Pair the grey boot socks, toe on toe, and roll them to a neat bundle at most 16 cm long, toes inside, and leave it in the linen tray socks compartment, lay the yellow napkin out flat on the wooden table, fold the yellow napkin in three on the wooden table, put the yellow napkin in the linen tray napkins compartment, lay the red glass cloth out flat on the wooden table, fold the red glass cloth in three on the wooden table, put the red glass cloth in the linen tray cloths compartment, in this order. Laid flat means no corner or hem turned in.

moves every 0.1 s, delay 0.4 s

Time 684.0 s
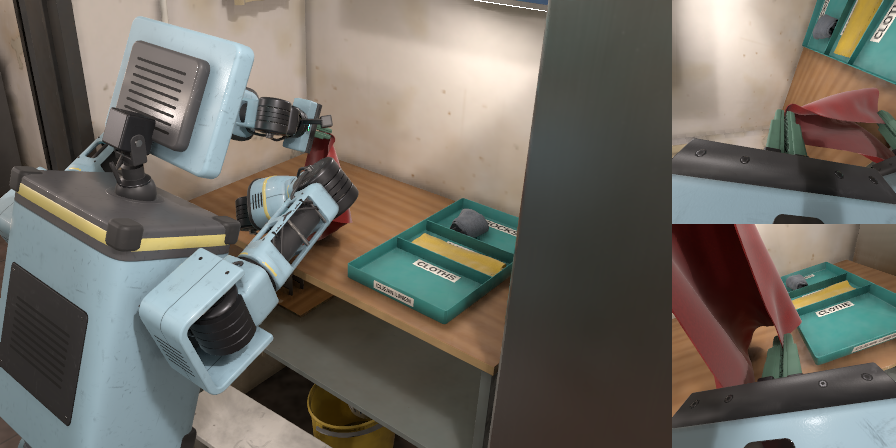C528 R489701637574536557561500421002e491642555 L491648644551545573474589463003e393633636

R507484500490493491500 L486492516499509496500
R507482501489492490500 L486492516498510497500
R506480502489492490500 L486492516498510497500
R506479503489492490500e497479490 L487491517499509496500
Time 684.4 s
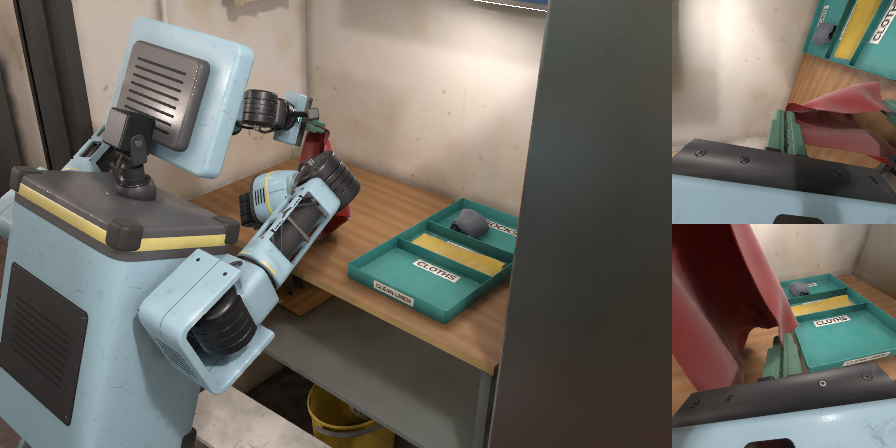C528 R492696637573535559566486426002e492638553 L486646649559545568474589463003e386634640

R505478504489492490500 L487490517499509496500
R504477504489492490500 L487490517499509497500
R504475505490492490500 L488489517498509497500
R505474506490491490500 L489490517498509497500
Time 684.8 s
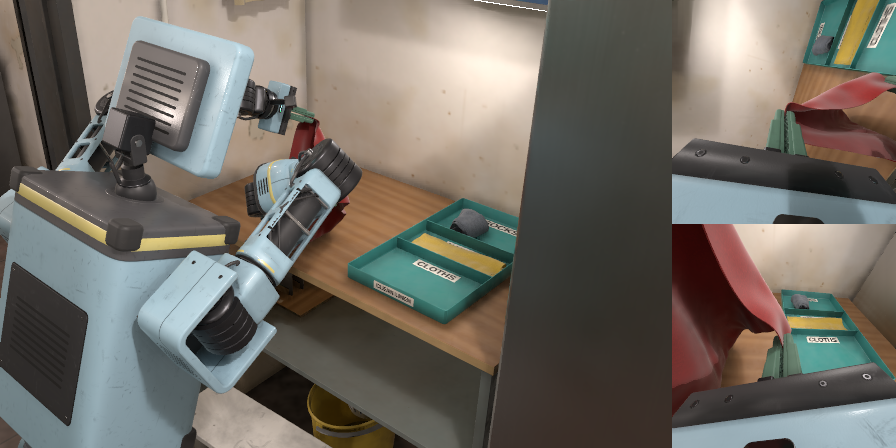C528 R495688637571534562570465438002e492630549 L480642656570543557474590465003e372637646

R505473505489491491500e502487488 L490490517499509497500
R505472505489492491500e505491488 L490490517499508497500e483504502
R506472506489492490500 L490489517499508497500
R507469506490492490500e507494490 L491487517499509496500
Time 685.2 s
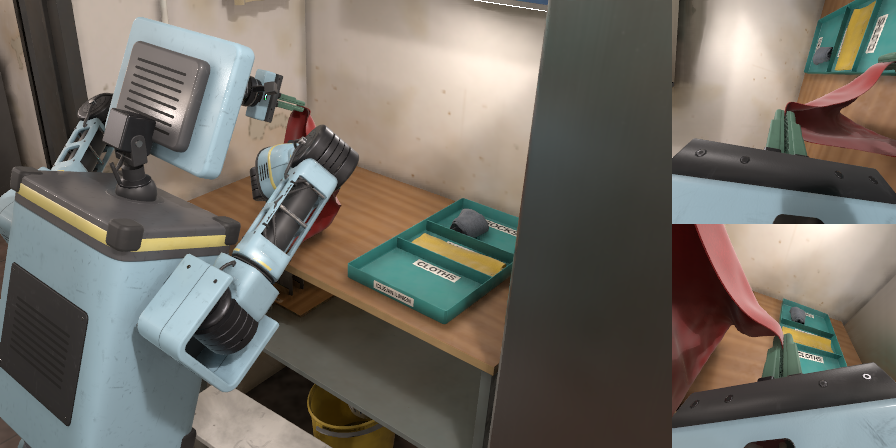C528 R496678639568533565570445455002e491622545 L475638663579540546474591467003e361641649

R506469507490492490500 L492490518498509496500
R507469509489491490500 L493490518498509497500
R506468510489491490500 L493491518499509497500
R506465511490492490500e502498496 L494488518499508496500
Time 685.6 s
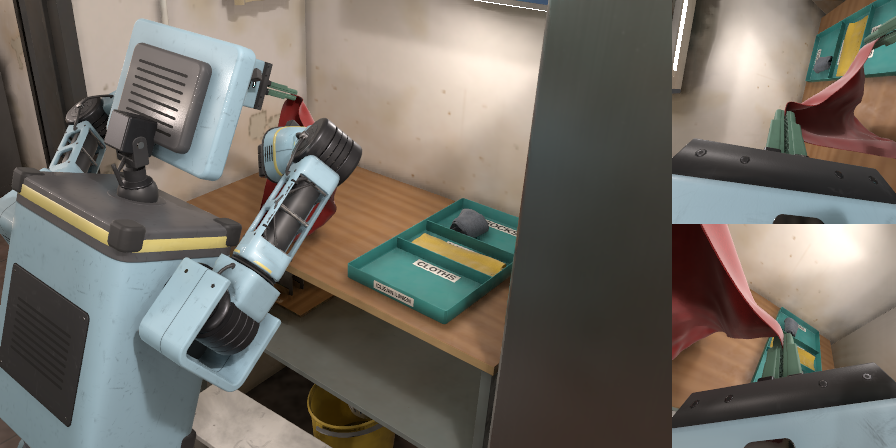C528 R499665642565534568565429474002e492617540 L470633671586537535474591469003e353644650

R506464512490492490500 L495489518499508496500
R508465512489492490500 L498490517499509496500
R508464513490492490500 L499490517499509497500
R509466514490492490500 L502491517499508497500
